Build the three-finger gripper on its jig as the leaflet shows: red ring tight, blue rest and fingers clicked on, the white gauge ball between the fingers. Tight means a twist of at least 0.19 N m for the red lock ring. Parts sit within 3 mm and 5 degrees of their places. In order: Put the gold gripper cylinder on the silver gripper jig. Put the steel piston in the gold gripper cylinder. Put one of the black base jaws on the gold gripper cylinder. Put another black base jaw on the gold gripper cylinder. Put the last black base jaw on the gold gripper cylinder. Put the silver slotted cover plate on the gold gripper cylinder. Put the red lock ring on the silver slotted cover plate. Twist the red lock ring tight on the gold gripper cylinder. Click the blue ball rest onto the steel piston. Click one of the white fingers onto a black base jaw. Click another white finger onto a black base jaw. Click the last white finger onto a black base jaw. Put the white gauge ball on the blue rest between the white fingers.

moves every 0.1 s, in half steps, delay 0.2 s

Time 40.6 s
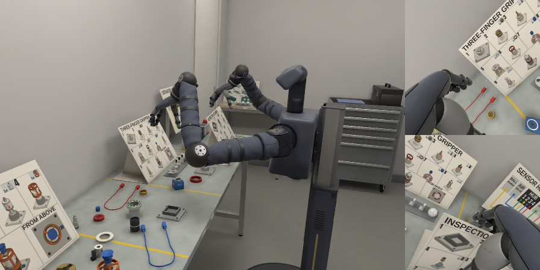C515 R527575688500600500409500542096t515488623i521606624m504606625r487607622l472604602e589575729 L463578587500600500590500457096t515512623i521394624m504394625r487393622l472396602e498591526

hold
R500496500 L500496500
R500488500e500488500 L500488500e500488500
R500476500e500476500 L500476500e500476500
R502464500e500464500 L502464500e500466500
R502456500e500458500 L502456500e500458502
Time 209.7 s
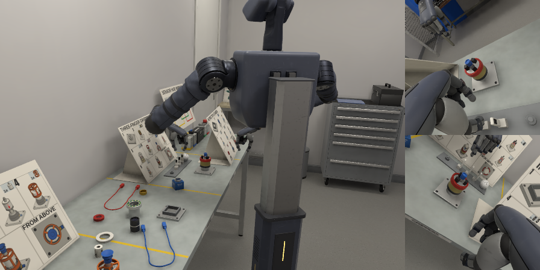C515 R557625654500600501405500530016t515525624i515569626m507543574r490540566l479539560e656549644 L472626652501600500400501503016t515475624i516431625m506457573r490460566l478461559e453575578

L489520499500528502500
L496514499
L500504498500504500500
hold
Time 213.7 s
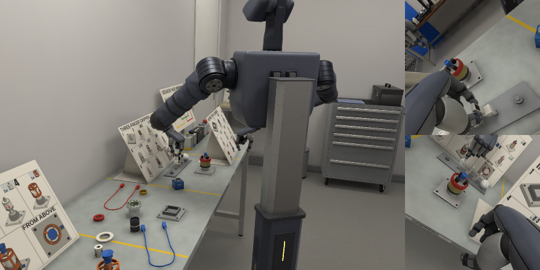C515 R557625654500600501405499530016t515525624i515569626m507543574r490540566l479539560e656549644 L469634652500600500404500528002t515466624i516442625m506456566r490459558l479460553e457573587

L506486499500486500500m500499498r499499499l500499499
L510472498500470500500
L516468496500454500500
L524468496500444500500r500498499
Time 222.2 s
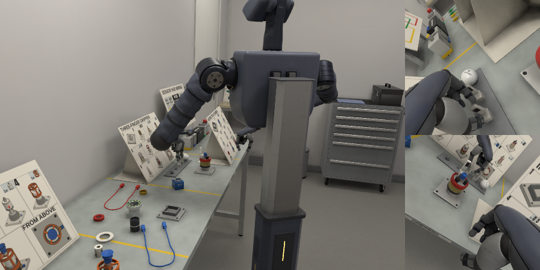C515 R557625654500600501405499530016t515525624i515569626m507543574r490540566l479539560e656549644 L472642663500600500471500404009t515471625i515436626m506456574r490460566l479461559e461588562

Lt500495500i501506500
Lt500495500i501506500
Lt500494500i501506500
Lt500497499i500503499
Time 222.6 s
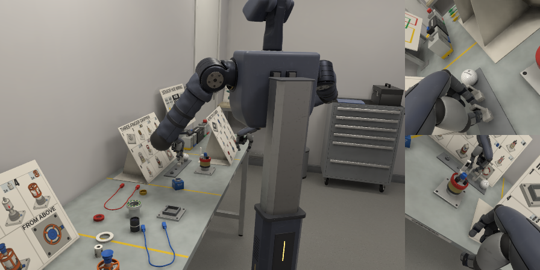C515 R557625654500600501405499530016t515525624i515569626m507543574r490540566l479539560e656549644 L472642663500600500471500404000t515464625i516443626m506456574r490460566l479461559e461588562

Lt501493497i501507497m500500499r500500499l500500499
Lt501490495i502511495m500500497r500500497l501500497
L500498500t501488495i502512495
L500492500m500500497r500500497
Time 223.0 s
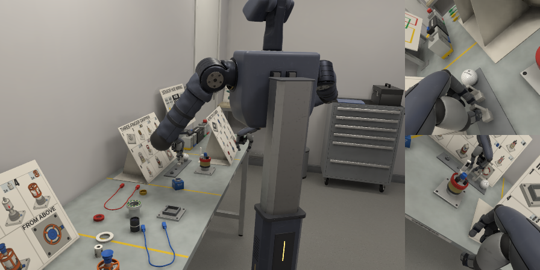C515 R557625654500600501405499530016t515525624i515569626m507543574r490540566l479539560e656549644 L472642663500600500471500404000t515463625i516445626m506456574r490460566l479461559e461588562

L500484500m500500497r500500497l501499498
L500476500m500500497l501500498
L500472500t502489497m500500497r500500497l500500498
L500468500m500500497r500500497l500500498
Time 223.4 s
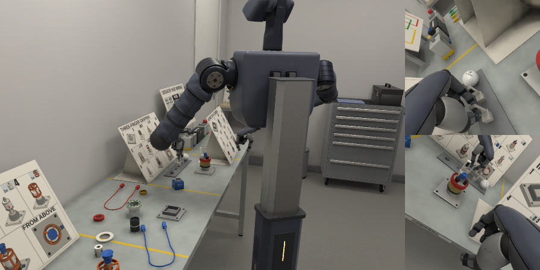C515 R557625654500600501405499530016t515525624i515569626m507543574r490540566l479539560e656549644 L472640663500600500471500404000t515462624i516446625m507456570r490460562l479461556e460587561

L500474498
L500486500m500500497r500499497l500499498
hold
hold
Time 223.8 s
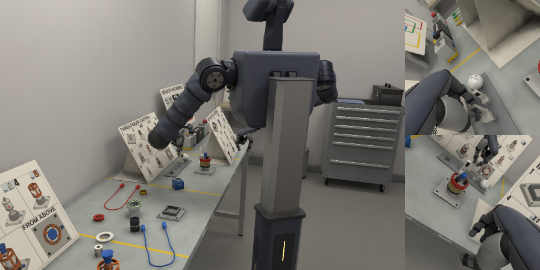C515 R557625654500600501405499530016t515525624i515569626m507543574r490540566l479539560e656549644 L472634663500600500471500404000t515463624i516446625m507456566r490460559l479460553e459586561

Lm500499498r499499499l500499499
L503488497
L509468494
L522448490500498500500t502488496r500499499l500499499
L542434487
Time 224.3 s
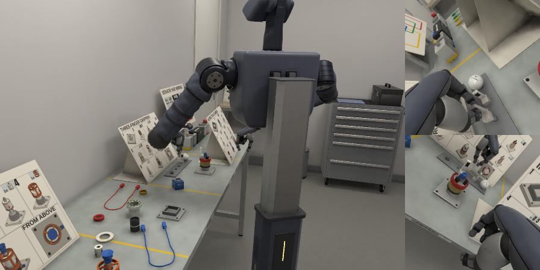C515 R557625654500600501405500530016t515525624i515569626m507543574r490540566l479539560e656549644 L472633663500600500471500404000t515463624i516446625m507455564r490458557l478459551e458586561

L559426487500498500500
L572424490502498500500
L580428492502496500500
L584438491
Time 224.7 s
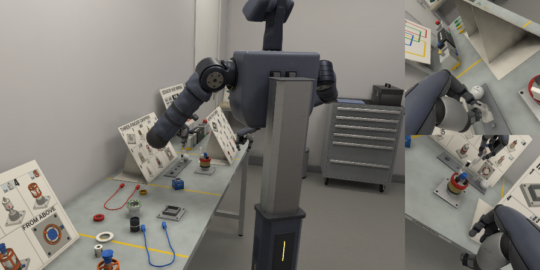C515 R557625654500600501405500530016t515525624i515569626m507543574r490540566l479539560e656549644 L480620660500600501473501404000t515462624i516446625m507455563r490458556l478458551e457585561

L581454488500498498500
L573476486
L560492485
L548504488500500500500
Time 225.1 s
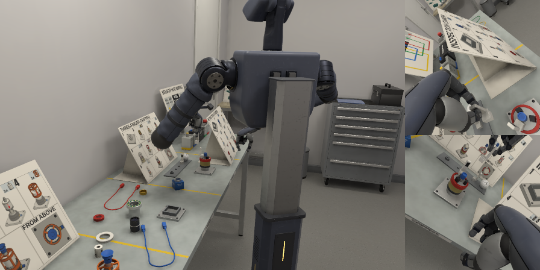C515 R557625654500600501405500530016t515525624i515569626m507543574r490540566l479539560e656549644 L500606658501600502475502403000t515462624i516446625m507455563r490458556l478458551e463588566

L531508492
L513506495
hold
hold
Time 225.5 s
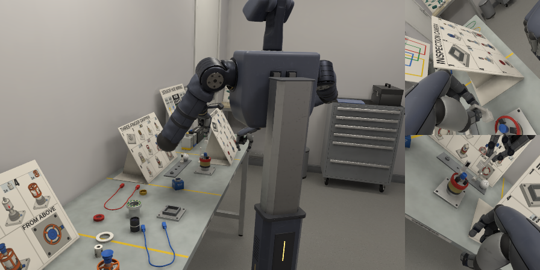C515 R557625654500600501405499530016t515525624i515569626m507543574r490540566l479539560e656549644 L508606655501600502475502403000t515462624i516446625m507455563r490458556l478458551e467590567

hold
L498514500502500500500
L498528500
L498534500502500500500
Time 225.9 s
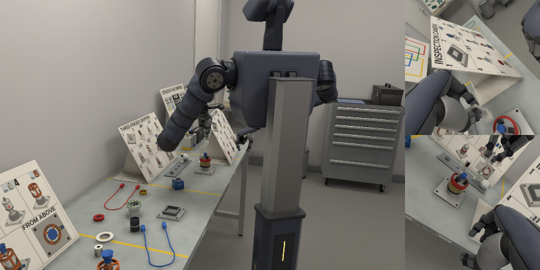C515 R557625654500600501405499530016t515525624i515569626m507543574r490540566l479539560e656549644 L509607655501600502475502403000t515462624i516446625m507455563r490458556l478458551e467591567

L498536500
L500536500
L500534500
L502530500
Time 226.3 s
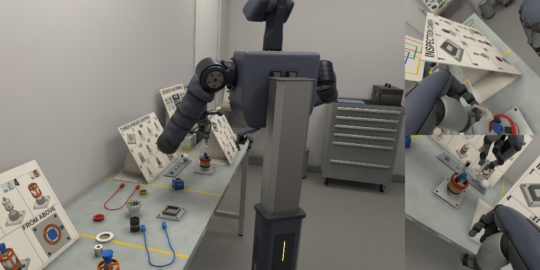C515 R557625654500600501405499530016t515525624i515569626m507543574r490540566l479539560e656549644 L508615655501600503475503403000t515462624i516446625m507455563r490458556l478458551e467592563

L500526500
L500520500
L500514498
L500508498
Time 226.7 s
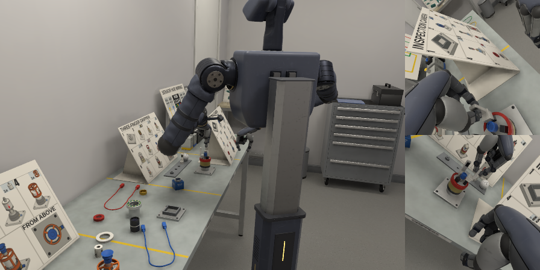C515 R557625654500600501405499530016t515525624i515569626m507543574r490540566l479539560e656549644 L508621655501600503475503403000t515462624i516446625m507455563r490458556l478458551e468593561

hold
hold
hold
L500506500
L500512500
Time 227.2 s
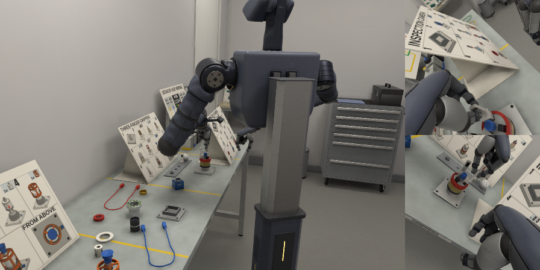C515 R557625654500600501405499530016t515525624i515569626m507543574r490540566l479539560e656549644 L508622655501600503475503403000t515462624i516446625m507455563r490458556l478458551e469593560

L502514500
L502512500
L500508500
hold
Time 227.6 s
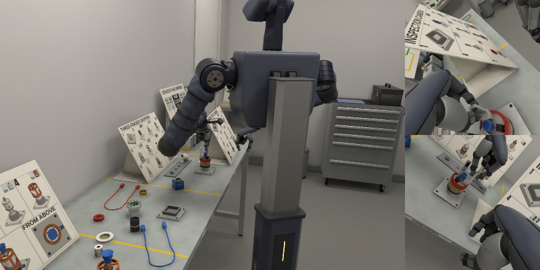C515 R557625654500600501405499530016t515525624i515569626m507543574r490540566l479539560e656549644 L508624655501600503475503403000t515462624i516446625m507455563r490458556l478458551e469593559

L500500500
L500494500
L500492500
hold
L500494500
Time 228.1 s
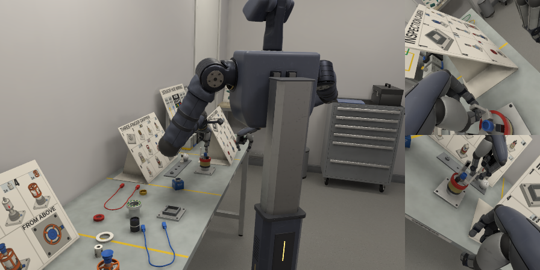C515 R557625654500600501405499530016t515525624i515569626m507543574r490540566l479539560e656549644 L508624655501600503475503403000t515462624i516445625m507455563r490458556l478458551e469593559

hold
hold
hold
L500498500t501494498i501505498
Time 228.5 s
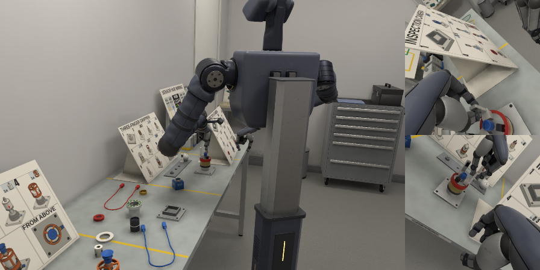C515 R557625654500600501405500530016t515525624i515569626m507543574r490540566l479539560e656549644 L508624655501600503475503403000t515463624i516446625m507455563r490458556l478458551e469593559

L500500500t500499500i500499500
Lt500501500i500498500
Lt500503500i500498500
L500498500t500504500i499497500
L500496500t500508500i499492500m500500502r500501502l500501501
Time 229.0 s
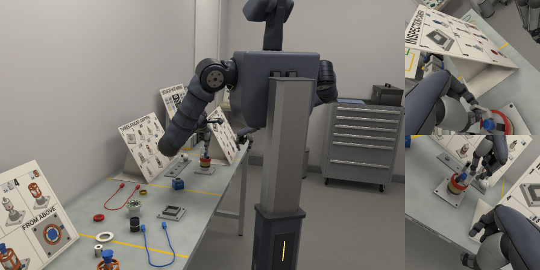C515 R557625654500600501405499530016t515525624i515569626m507543574r490540566l479539560e656549644 L508624655501600503475503403000t515464625i516444626m507455563r490458556l478458551e469593559

L500490500i499492500m500499504r500503503l501502505
L500486498m500500505r500502506l500502504
L500478498m500501507r500501504l501502504
L500472500m500502506r500500503l500501504
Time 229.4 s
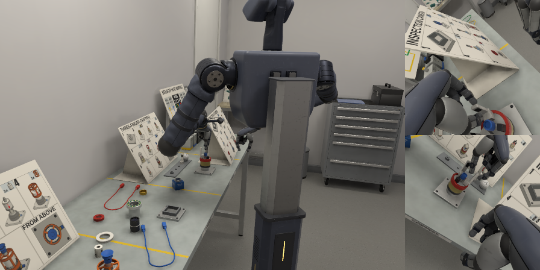C515 R557625654500600501405500530016t515525624i515569626m507543574r490540566l479539560e656549644 L508622655501600503475503403011t515471625i515436625m507455566r490460558l478460553e469593560

L500476500r500500502l501500504
L497484503m499500502r500500502
L473490515m499500502r500500502
L448494530498502500500r500500502l500500501
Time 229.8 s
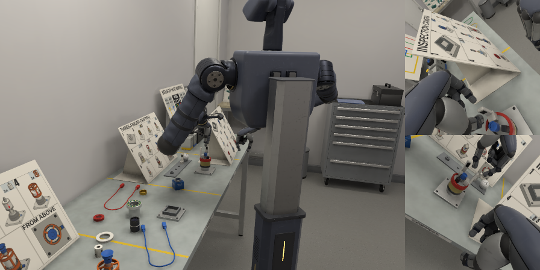C515 R557625654500600501405499530016t515525624i515569626m507543574r490540566l479539560e656549644 L508618655501600503475503403011t515472624i515435625m507457572r490460562l478461558e468592561

L424506542r500500502
L411518547498502500500
L407528546498502500500
L414534542498502500500
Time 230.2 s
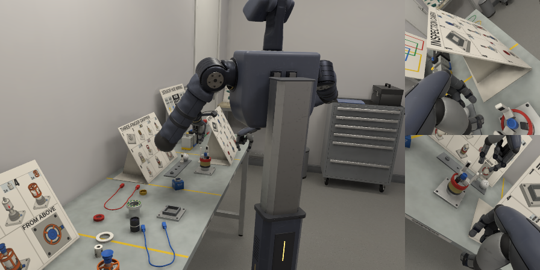C515 R557625654500600501405499530016t515525624i515569626m507543574r490540566l479539560e656549644 L499617661501600502474502403012t515472624i515434625m506457574r490460565l479461559e464589565

L428538535
L446536530500502502500
L466536521
L482534511500500500500
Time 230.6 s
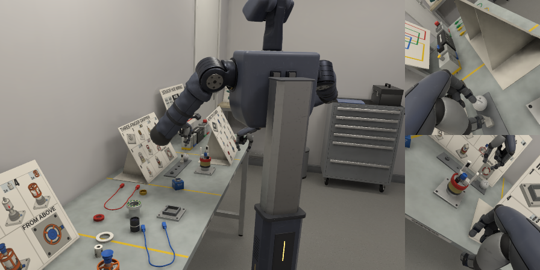C515 R557625654500600501405499530016t515525624i515569626m507543574r490540566l479539560e656549644 L480624670501600500473500404012t515472624i515434625m506457574r490460566l478461559e459585570

L493522504
hold
hold
hold
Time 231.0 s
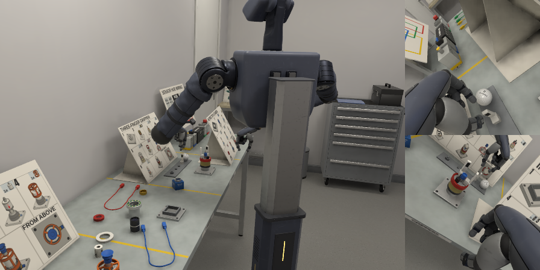C515 R557625654500600501405500530016t515525624i515569626m507543574r490540566l479539560e656549644 L475631674501600500472500404012t515472624i515434625m506457574r490460566l478461559e460584572

L500520500t500501500i500499500
L500540500500502500500
L500542500
L500534500
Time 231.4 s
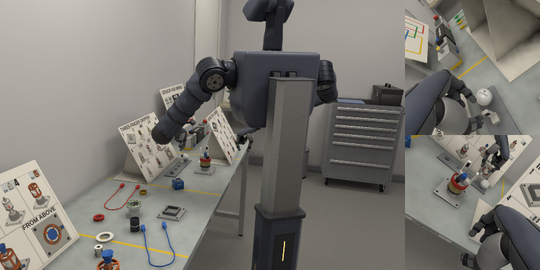C515 R557625654500600501405499530016t515525624i515569626m507543574r490540566l479539560e656549644 L475634674500600500472500404012t515473624i516434625m506457574r490460566l478461559e461585572

L502528500
L502522500
L500512500
hold
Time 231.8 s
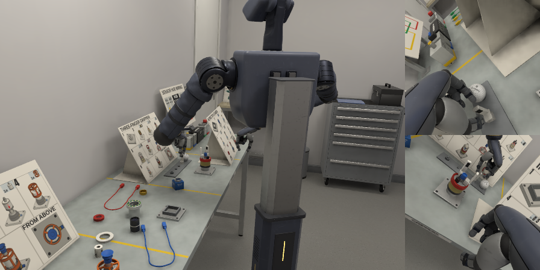C515 R557625654500600501405500530016t515525624i515569626m507543574r490540566l479539560e656549644 L475640674500600500471500404013t515473625i516433626m506457574r490460566l478461559e463586572

L500500500
hold
Lt500495500i500504500
Lt500494500i500505500
Li500505500
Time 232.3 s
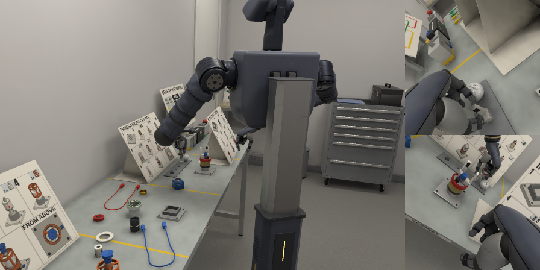C515 R557625654500600501405499530016t515525624i515569626m507543574r490540566l479539560e656549644 L475642674500600500471500404013t515473625i516434626m506457574r490460566l478461559e463586572

Lt500495500i500506500
Lt500495500i500505500
Lt500495500i500506500
Lt500495500i501506500
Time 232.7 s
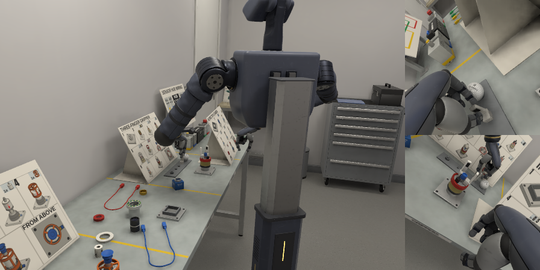C515 R557625654500600501405499530016t515525624i515569626m507543574r490540566l479539560e656549644 L475642674500600500471500404003t515467625i516440626m506457574r490460566l478461559e463586572

Lt500495500i501506500
Lt500498499i500503499
L500496500t501493497i501507497m500500499r500500499l500500499
L500492500t501489496i502511495m501500497r500500497l501500497
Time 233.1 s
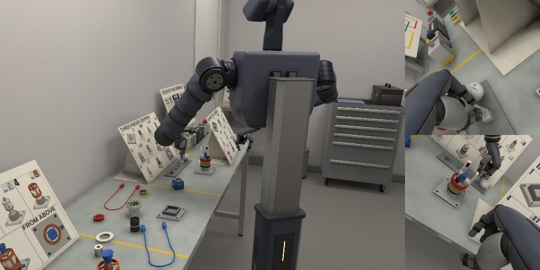C515 R557625654500600501405499530016t515525624i515569626m507543574r490540566l479539560e656549644 L475642674500600500471500404000t515463625i516444627m506457574r490460566l478461559e463586572

L500482500t502486495
L500474498m500500497r500500497
L500468498t502485496i502512496m500500497r500500497l501500498
L498468500i502514495m500500497l500500498
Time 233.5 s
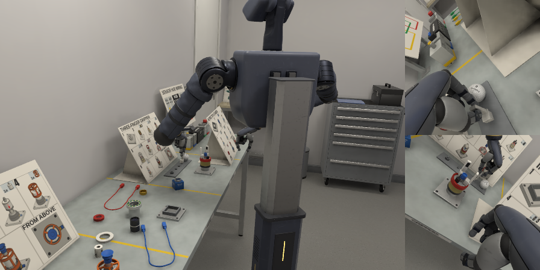C515 R557625654500600501405500530016t515525624i515569626m507543574r490540566l479539560e656549644 L475638674500600500471500404000t515462624i516445626m507457571r490460563l479461557e462586572

L500480500t501488496m500500497r500500497l500500498
Lm500500497r500499497l500500498
L500500500
Lt502487496m500500497r500499498l500499498
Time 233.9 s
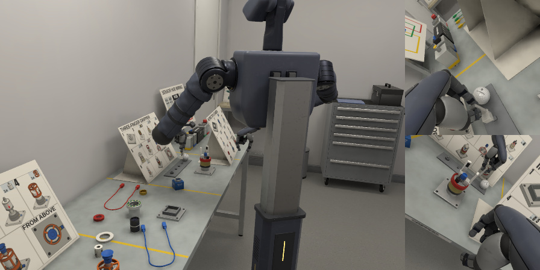C515 R557625654500600501405499530016t515525624i515569626m507543574r490540566l479539560e656549644 L475634674500600500471500404000t515462625i516445626m506457568r490460560l479461555e461585572

L502496500500504500500
L506480490500514500500
L509462477500528500500m500499498r499499499l500499499
L515454463500542500500e473484484
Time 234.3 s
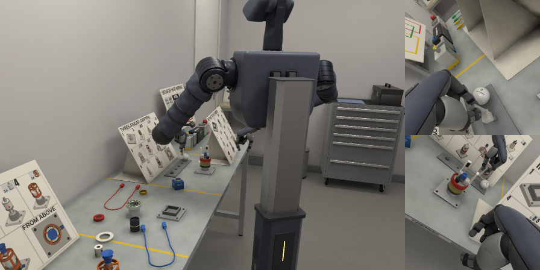C515 R557625654500600501405499530016t515525624i515569626m507543574r490540566l479539560e656549644 L475633673500600500469500405000t515462625i516445626m506456565r490459557l478460552e461585572

L523452453501552498500
L527452452501560498500r500499499l500499499
L528454458500564498500
L532456465500566498500
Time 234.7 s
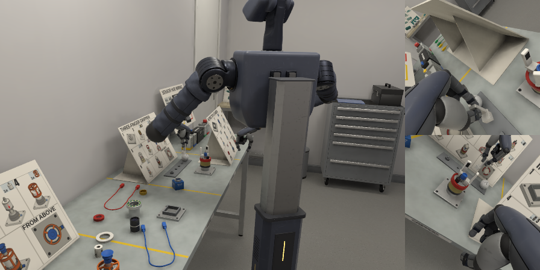C515 R557625654500600501405499530016t515525624i515569626m507543574r490540566l479539560e656549644 L479624665501600501440501420000t515462625i516445626m506455563r490459557l478459552e455581569

L534458471500566498500
L533462477500564498500
L534464481498564499500
L535466485498566499500
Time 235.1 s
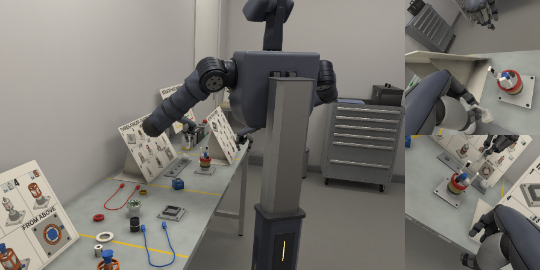C515 R557625654500600501405500530016t515525624i515569626m507543574r490540566l479539560e656549644 L486614658501600501410502457000t515462625i516445626m506455563r490458556l478458551e451576572

L538470486499566496500
L542476485497566497500
L544480485498564499500
L547484482500564500500e519482549
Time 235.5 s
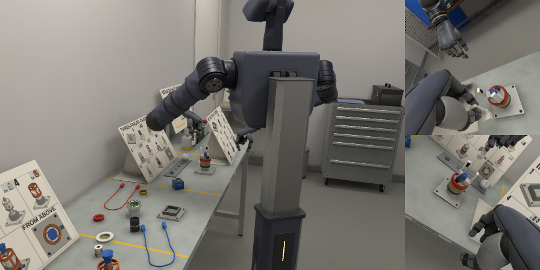C515 R557625654500600501405500530016t515525624i515569626m507543574r490540566l479539560e656549644 L494608654503600500400503505000t515462625i516445626m506455563r490458556l478458551e453573582

L548490478500562500500e507468546
L545498474498552499500e499464537
L541504473498544499500e499470529
L535508475498534499500e505486521
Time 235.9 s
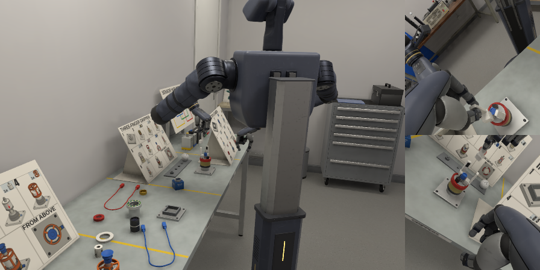C515 R557625654500600501405500530016t515525624i515569626m507543574r490540566l479539560e656549644 L504605650502600498413503549000t515462625i516445626m506455563r490458556l478458551e457568593

L530508478498526499500t503487495i502514495r500499500e508492515
L517506487500514498500e504494507
hold
L500500498
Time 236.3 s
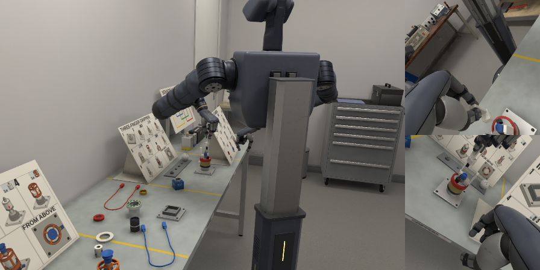C515 R557625654500600501405499530016t515525624i515569626m507543574r490540566l479539560e656549644 L511606645503600496428504569000t515462624i516445626m506455563r490457556l478458551e458564598

hold
L500502500
L504514501498502500500
L506526500498504499500
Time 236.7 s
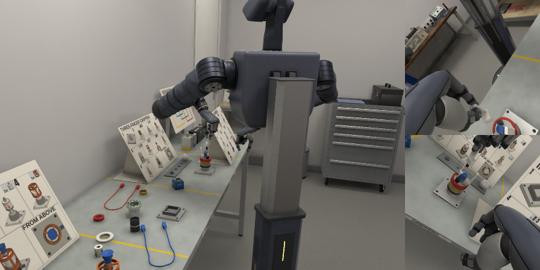C515 R557625654500600501405500530016t515525624i515569626m507543574r490540566l479539560e656549644 L511607644503600496427505569000t515462624i516445626m506455563r490457556l478458551e457564598

L504534501
L500536502
L498536500
L500534498
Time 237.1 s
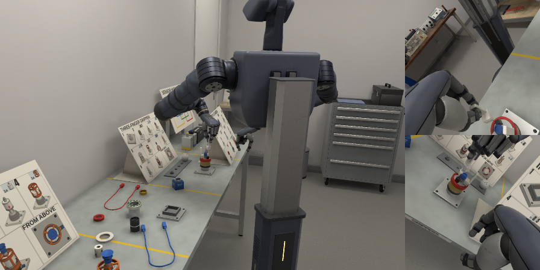C515 R557625654500600501405499530016t515525624i515569626m507543574r490540566l479539560e656549644 L512613645504600495429506570000t515462624i516445626m506455563r490457556l478458551e460566598

L500530498
L500524500
L500518500
L500514500
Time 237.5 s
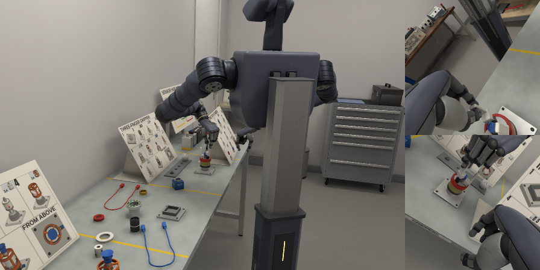C515 R557625654500600501405499530016t515525624i515569626m507543574r490540566l479539560e656549644 L512620645504600495429506570000t515462624i516445626m506455563r490457556l478458551e461568598

L500508500
hold
hold
L502506500
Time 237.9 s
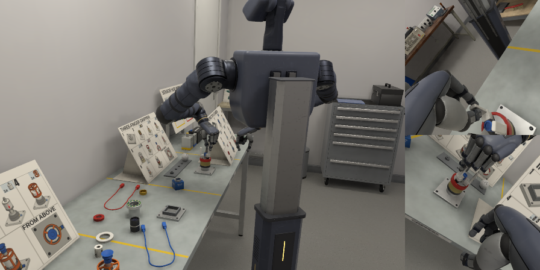C515 R557625654500600501405499530016t515525624i515569626m507543574r490540566l479539560e656549644 L512622645504600495429506570000t515462624i516445626m506455563r490457556l478458551e461569597

L500514500
L500516500
L500512500
hold
hold
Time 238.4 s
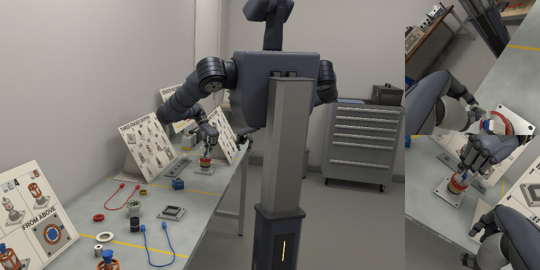C515 R557625654500600501405499530016t515525624i515569626m507543574r490540566l479539560e656549644 L512624645504600495429506570000t515462624i516445626m506455563r490457556l478458551e462570597

L498500500
L498494500
L500494500
L500494500
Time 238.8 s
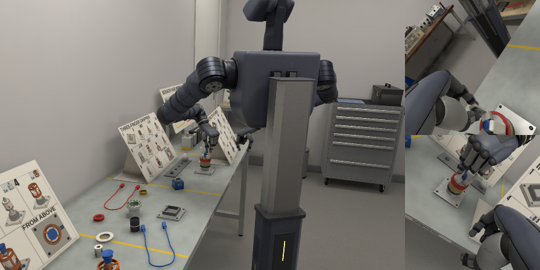C515 R557625654500600501405499530016t515525624i515569626m507543574r490540566l479539560e656549644 L512624645504600495429506570000t515462624i516445626m506455563r490457556l478458551e462570597

hold
hold
hold
hold
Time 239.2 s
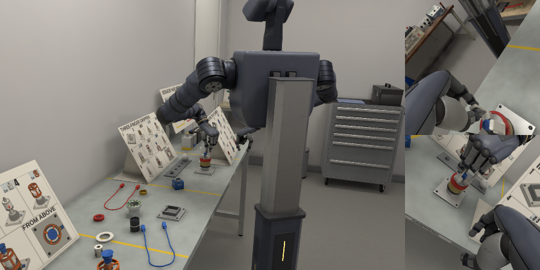C515 R557625654500600501405500530016t515525624i515569626m507543574r490540566l479539560e656549644 L511624645504600495429506570000t515462624i516445626m506455563r490457556l478458551e462569597

L502498500t502490497i502511496
L502500500t501496499i501504499
Lt500501500i500499500
Lt500502500i500498500
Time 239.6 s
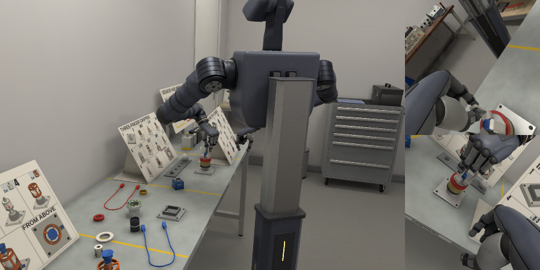C515 R557625654500600501405500530016t515525624i515569626m507543574r490540566l479539560e656549644 L512624645504600495429506570000t515462624i516445626m506455563r490457556l478458551e462569597

L500498498t500503500i499497500
L500496498t500504500i499496500
L498490500t500509500i499490500m500501504r500501502l500500502
L500484500t500506500r500502506l501502505
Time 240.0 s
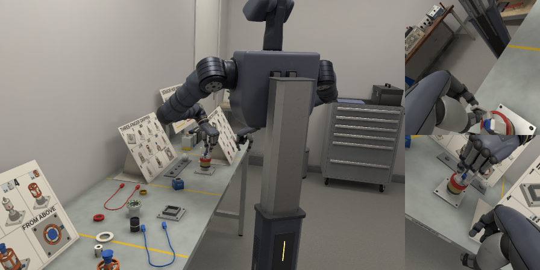C515 R557625654500600501405499530016t515525624i515569626m507543574r490540566l479539560e656549644 L512623645504600495429506570001t515465625i516443626m506455563r490457556l478458551e462569597

L500478500m500502505r500501504l501503505
L500474500i500498500m500500506r500501503l501502505
L500476500i500500499r500502503l500500503
L497482503500498500500m500499504r500502504l500500502
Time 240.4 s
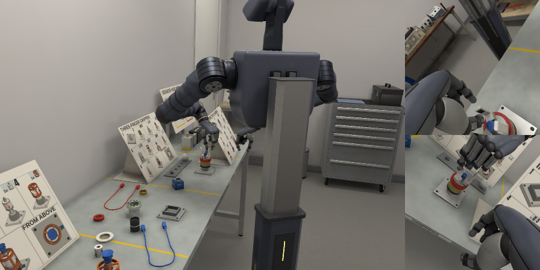C515 R557625654500600501405499530016t515525624i515569626m507543574r490540566l479539560e656549644 L512620645504600495429506570011t515472625i515434626m507457568r490459561l478460556e461569597

L485484516502484501500l500500502
L473482532502466501500m500500502r500500502
L464484538500452502500
L464490536500442500500r500499501
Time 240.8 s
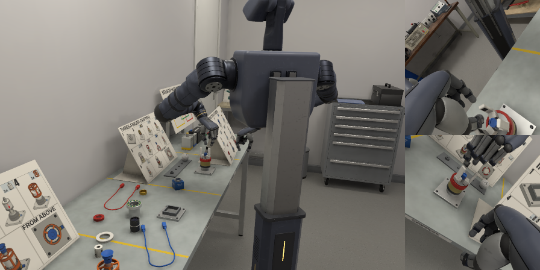C515 R557625654500600501405499530016t515525624i515569626m507543574r490540566l479539560e656549644 L510615647503600497423505564012t515472625i515434625m507456573r490461564l478461559e460567597

L465500534502438501500r500499501e469498469
L467506533502436501500e471498466
L467510533500436502500
L465516534500438502500
